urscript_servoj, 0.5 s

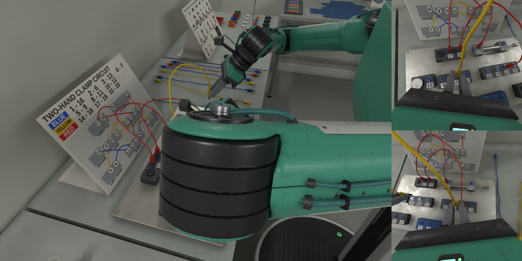R joints 60 41 -62 129 44 -92 59, 545 -125 209, 56 16 -81, 27 -96 0, 12. L joints 107 33 -126 123 45 -53 90, 566 95 146, 55 -19 -81, -33 -94 0, 12. Torso joints 651. Base. Camera 377 616 684, 22 -73 -65, -96 -29 -1
servoj([1.0449, 0.7190, -1.0795, 2.2587, 0.7744, -1.6027, 1.0250]) # right
rq_move(227) # right
servoj([1.8647, 0.5783, -2.1945, 2.1440, 0.7905, -0.9243, 1.5791]) # left
rq_move(227) # left
set_torso([0.651])
set_base([0.000, 0.000, 0.0000])

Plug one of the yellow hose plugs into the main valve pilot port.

servoj([1.0005, 0.7106, -1.1162, 2.2582, 0.7062, -1.5784, 1.0445]) # right
rq_move(255) # right
servoj([1.7184, 0.5648, -2.2048, 2.0865, 0.6320, -0.9241, 1.6303]) # left
rq_move(255) # left
set_torso([0.653])
set_base([0.000, 0.000, 0.0001])
